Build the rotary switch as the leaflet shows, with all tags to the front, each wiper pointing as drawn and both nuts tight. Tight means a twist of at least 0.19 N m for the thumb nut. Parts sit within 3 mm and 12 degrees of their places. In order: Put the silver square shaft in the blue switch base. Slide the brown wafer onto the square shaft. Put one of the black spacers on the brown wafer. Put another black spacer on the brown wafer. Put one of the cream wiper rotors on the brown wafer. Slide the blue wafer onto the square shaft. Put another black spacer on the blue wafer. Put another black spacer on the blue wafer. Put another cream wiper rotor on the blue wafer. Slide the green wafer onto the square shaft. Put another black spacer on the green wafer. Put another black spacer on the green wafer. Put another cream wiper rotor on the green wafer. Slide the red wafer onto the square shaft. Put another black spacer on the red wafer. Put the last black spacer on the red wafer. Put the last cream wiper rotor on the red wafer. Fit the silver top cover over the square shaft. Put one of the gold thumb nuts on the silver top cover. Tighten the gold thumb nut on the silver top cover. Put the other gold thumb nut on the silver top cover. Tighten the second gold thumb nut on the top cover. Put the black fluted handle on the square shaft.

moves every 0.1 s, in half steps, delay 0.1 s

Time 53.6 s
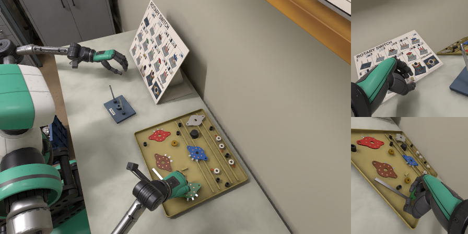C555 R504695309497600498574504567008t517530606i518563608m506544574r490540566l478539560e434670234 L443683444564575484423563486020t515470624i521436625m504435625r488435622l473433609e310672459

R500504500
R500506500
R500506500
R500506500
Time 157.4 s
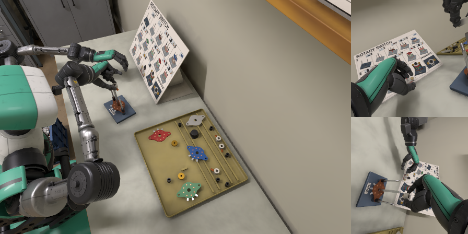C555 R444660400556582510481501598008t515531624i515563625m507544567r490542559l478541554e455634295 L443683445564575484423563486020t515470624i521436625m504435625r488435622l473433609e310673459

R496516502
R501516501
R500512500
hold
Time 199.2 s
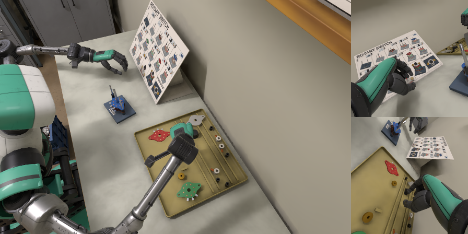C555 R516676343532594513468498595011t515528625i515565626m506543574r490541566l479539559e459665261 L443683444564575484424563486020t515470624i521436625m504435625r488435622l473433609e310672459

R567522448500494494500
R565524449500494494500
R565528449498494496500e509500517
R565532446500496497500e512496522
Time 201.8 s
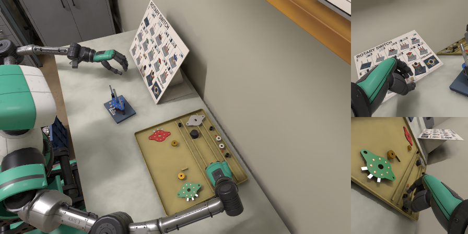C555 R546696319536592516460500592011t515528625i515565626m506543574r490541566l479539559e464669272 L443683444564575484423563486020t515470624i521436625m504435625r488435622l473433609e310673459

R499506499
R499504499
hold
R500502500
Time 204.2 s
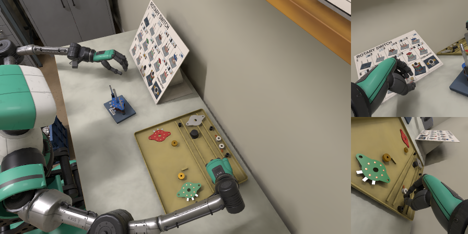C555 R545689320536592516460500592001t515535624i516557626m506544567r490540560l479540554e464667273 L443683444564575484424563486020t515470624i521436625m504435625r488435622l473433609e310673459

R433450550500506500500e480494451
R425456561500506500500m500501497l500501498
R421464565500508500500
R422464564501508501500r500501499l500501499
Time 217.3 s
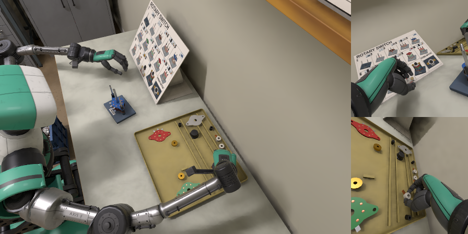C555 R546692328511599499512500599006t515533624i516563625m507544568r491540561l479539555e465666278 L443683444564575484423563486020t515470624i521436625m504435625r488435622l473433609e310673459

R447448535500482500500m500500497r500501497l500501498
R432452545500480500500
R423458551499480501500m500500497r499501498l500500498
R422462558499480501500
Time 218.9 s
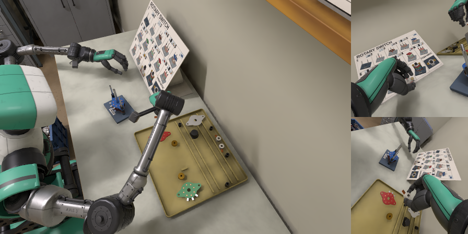C555 R490663368511599504458500591007t515533624i516563625m507545562r490543556l478542551e464655281 L443682444565575484424563486020t515470624i521436625m504435625r488435622l473433609e310673459

R429480554501480501500
R425488547500480500500
R425492544500480500500
R428492547500480500500e499488535
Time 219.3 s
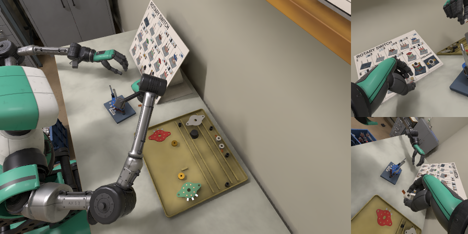C555 R475660378509599506446500584007t515533624i516563625m507545562r490543556l478542551e465654289 L443683444564575484424563486020t515470624i521436625m504435625r488435622l473433609e310674459

R430496550501478501500e497488541 Le500494500
R433500550501476501500e498492548
R435500548501472501500e496494551
R435504548500470500500
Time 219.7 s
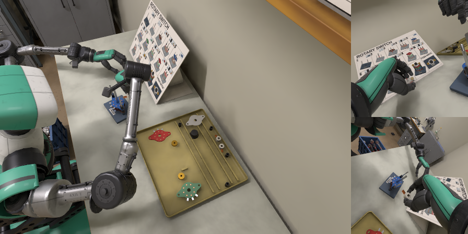C555 R458659390508599507431500573007t515533624i516563625m507545562r490543556l478542551e464652301 L443683444564575484424563486020t515470624i521436625m504435625r488435622l473433609e310673459

R439500544500470500500
R447504538500472500500
R460502531501480501500
R468498522
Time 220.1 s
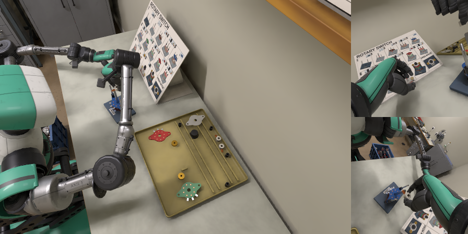C555 R447660398507599508419500558007t515533624i516563625m507545562r490543556l478542551e463651309 L443683445564575484423563486020t515470624i521436625m504435625r488435622l473433609e310673459

R480498512
R490504504
R497512500
R500512500
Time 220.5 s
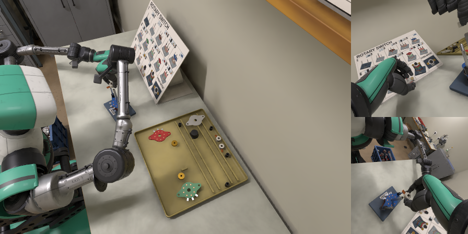C555 R442661401506599509417500555007t515533624i516563625m507545562r490543556l478542551e462652313 L443683444564575484424563486020t515470624i521436625m504435625r488435622l473433609e310673459

R500510500
R500508500
R501506499
hold
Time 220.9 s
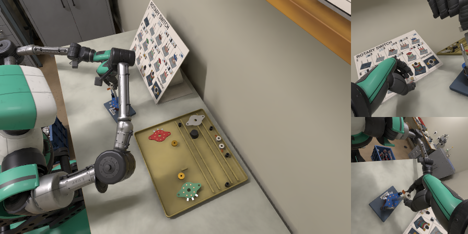C555 R443663401506599509417500555007t515533624i516563625m507545562r490543556l478542551e462653312 L443683444564575484423563486020t515470624i521436625m504435625r488435622l473433609e310673459

R500502500
Rt502510497
hold
hold
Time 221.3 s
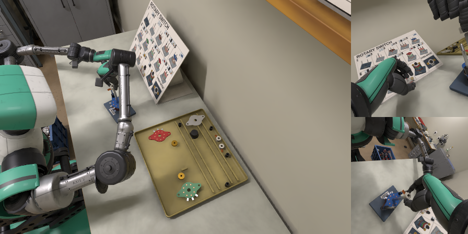C555 R443663401506599509417500555007t516533624i516563625m507545562r490543556l478542551e463653312 L443683444564575484423563486020t515470624i521436625m504435625r488435622l473433609e310673459

R500500497500502500500
R501500496500508500500e501492487
R501500496500510500500
R501500499
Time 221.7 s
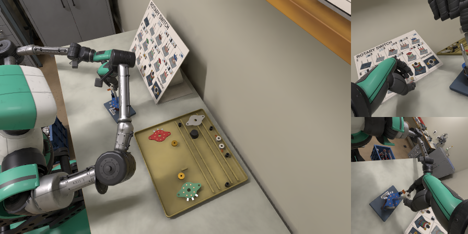C555 R443664401506599509419500558007t517533624i516563625m507545562r490543556l478542551e463652310 L443683444564575484423563486020t515470624i521436625m504435625r488435622l473433609e310674459

R500502500
hold
R501504499
hold
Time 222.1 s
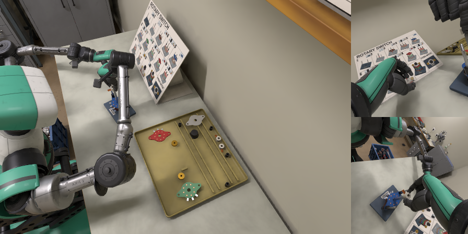C555 R443664401506599509419500559007t517533624i516563625m507545562r490543556l478542551e463652310 L443683444564575484424563486020t515470624i521436625m504435625r488435622l473433609e310674459

R500502500
R497504500
R497506500
R500506500
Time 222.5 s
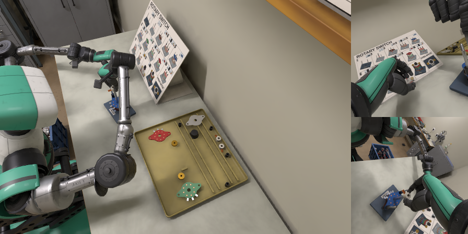C555 R443665401506599509419500559007t517533624i516563625m507545562r490543556l478542551e463653310 L443683444564575484423563486020t515470624i521436625m504435625r488435622l473433609e310674459

R500500500
hold
hold
R499498499t500509497
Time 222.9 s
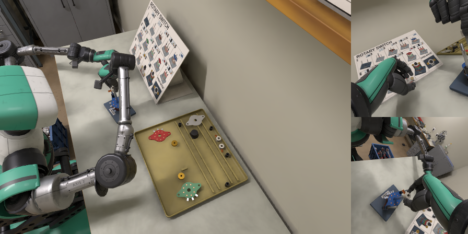C555 R443665401506599509419500559007t517533624i516563625m507545562r490543556l478542551e463653310 L443683444564575484423563486020t515470624i521436625m504435625r488435622l473433609e310674459

hold
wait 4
R501500499
R501502499
R501504499
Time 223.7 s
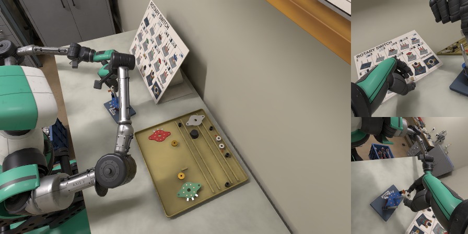C555 R443665401506599509419500559007t516533624i516563625m507545562r490543556l478542551e463653310 L443683444564575484423563486020t515470624i521436625m504435625r488435622l473433609e310674459

R500504500
R500504500
R499506499
R499506499
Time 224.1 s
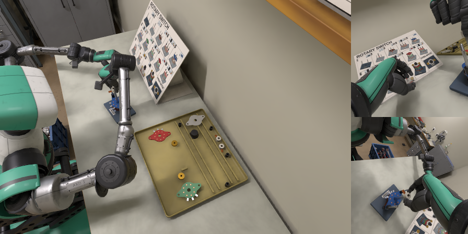C555 R443666401506599509419500559007t516533624i516563625m507545562r490543556l478542551e464654309 L443683444564575484423563486020t515470624i521436625m504435625r488435622l473433609e310674459

R500506500
R500504500
hold
hold
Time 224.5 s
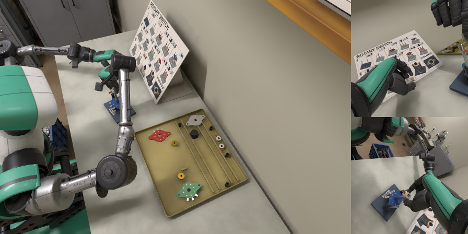C555 R443668401506599509419500559007t516532624i516563625m507545562r490543556l478542551e464654309 L443683444564575484423563486020t515470624i521436625m504435625r488435622l473433609e310674459

hold
R500500500500492500500
R500500500500486500500
R499500501500482500500
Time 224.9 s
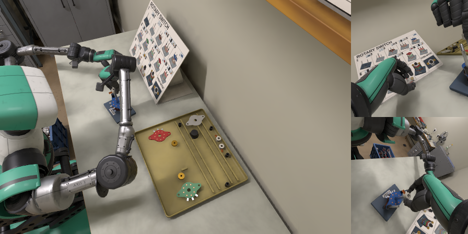C555 R443668401506599509417500556007t516533624i516563625m507545562r490543556l478542551e464655310 L443683444564575484424563486020t515470624i521436625m504435625r488435622l473433609e310674459

R499502501500482500500
R500500500500488500500
R500500500
hold
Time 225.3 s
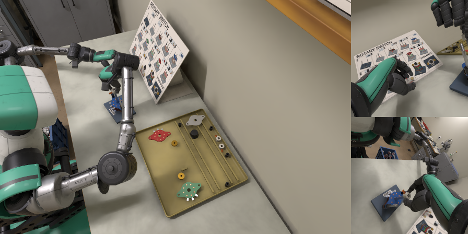C555 R443668401505599510412499548007t516533624i516563625m507545562r490543556l478542551e463656313 L443683444564575484423563486020t515470624i521436625m504435625r488435622l473433609e310674459

hold
Rt500505499i501495499
Rt501500500i500499500
Rt500499500i500501500
Rt500498500i500502500
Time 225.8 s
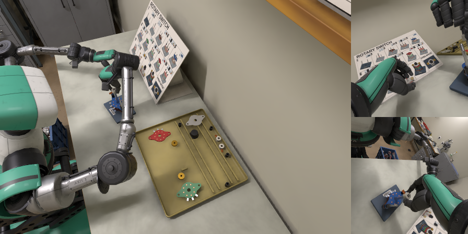C555 R443668401505599510412499548009t517531624i516564625m507545562r490543556l478542551e463656313 L443683444564575484423563486020t515470624i521436625m504435625r488435622l473433609e310674459

Rt500498500i500502500
Rt500497500i500503500
Rt499490500i499509500m500499504r500498504l500499501
Rt499485500i500515500m500499506r500499503l501498505
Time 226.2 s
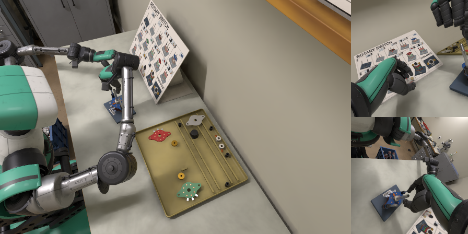C555 R443668401505599510412500548012t516529624i516567625m507545563r490543556l478542551e463656313 L443683444564575484423563486020t515470624i521436625m504435625r488435622l473433609e310674459

Rt499482500i500517500m499501507r500498507l500499504
Ri500511500m499500506r500499504l500499503
Rt500492500m500500506l500500502
Rm500499504r500500502
